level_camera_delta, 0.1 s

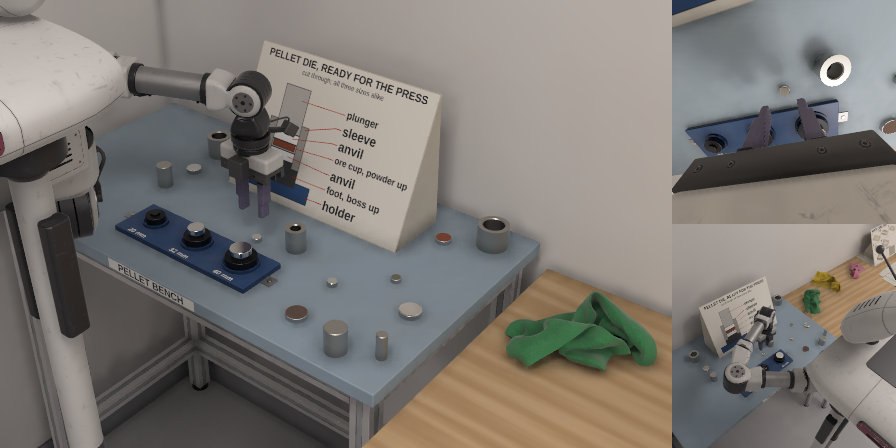R -148 914 1495, -1 100 1, 79 1 -62, 37. Base. Camera 992, 0 54 84, 100 0 0

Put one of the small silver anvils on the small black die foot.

R504502501500500500500 B500500500
